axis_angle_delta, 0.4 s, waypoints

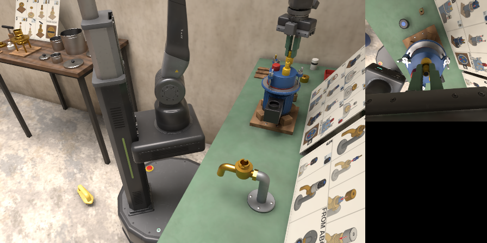R 476 -127 1029, 0 0 -100, 54 -84 0, 12. Base. Camera -49 -948 1459, 12 78 -61, 98 -20 -6

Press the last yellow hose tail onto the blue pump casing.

position: 0.0 0.1 -1.2; gripper: 0.0
base: 0.0 0.0 0.0
